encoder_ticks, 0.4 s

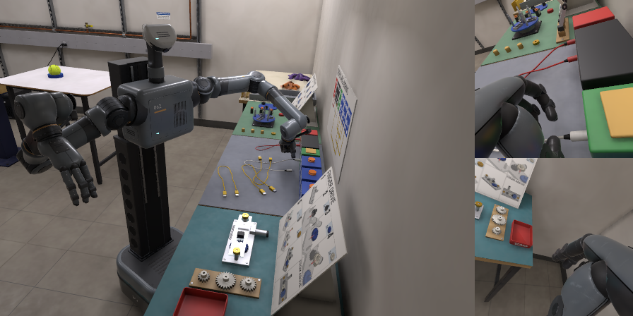R joints -19 64 60 123 83 -99 7, 371 -525 315, 0 0 -100, 100 0 0, 96, tips 17 -13 122, 29 106 123, 6 107 125, -18 107 121. L joints 53 87 -69 92 -111 99 -13, 457 485 60, 22 19 -96, 78 -62 6, 8, tips 16 -29 107, 26 -64 108, 6 -43 70, -13 -41 62. Torso joints 618. Base. Camera 1128 -826 789, -54 70 -46, 78 63 4
1834,2774,2728,3451,2988,922,2127,96,17,-13,122,29,106,123,6,107,125,-18,107,121,2656,3034,1258,3099,790,3171,1905,8,16,-29,107,26,-64,108,6,-43,70,-13,-41,62,618,0,0,2048

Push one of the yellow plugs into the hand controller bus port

1834,2773,2730,3450,2989,921,2125,96,17,-13,122,29,106,124,6,107,125,-18,107,121,2657,3136,1283,3256,842,3212,1959,9,16,-28,107,25,-64,109,6,-44,75,-13,-41,66,618,0,0,2048
